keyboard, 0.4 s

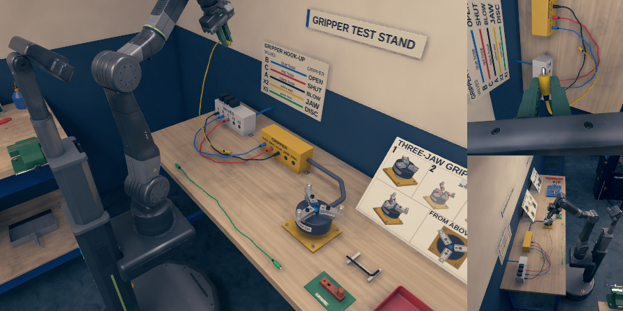R -30 353 1159, 30 91 30, -65 42 -63, 13. Base. Camera 1764, -1 59 81, 100 2 0

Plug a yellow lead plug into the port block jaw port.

> d3 r9 w3 l1 x13
